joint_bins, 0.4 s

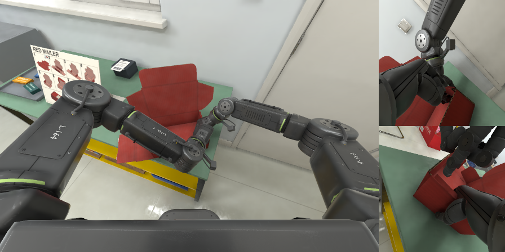R joints 62 34 -85 84 97 -55 -62, 491 -71 780, 6 -4 -100, -18 98 -5, 5, tips 12 31 104, 18 48 105, 3 49 104, -11 49 102, -23 49 92. L joints 83 13 -121 120 0 -79 108, 433 -76 864, 41 -16 -90, -79 43 -44, 0, tips 18 -37 67, 15 -40 105, 6 -37 63, -8 -34 56, -19 -32 50. Torso joints 704. Base. Head 0 54. Camera 127 -1 1364, 58 0 -81, 0 -100 0

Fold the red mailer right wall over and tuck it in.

128 128 128 128 128 128 128 0 128 128 128 128 128 128 128 127 127 128 128 128 128 128 128 127 128 128 125 127 130 128 0 128 128 128 128 128 128 128 128 128 128 128 128 128 128 128 128 128 128 128 128 128
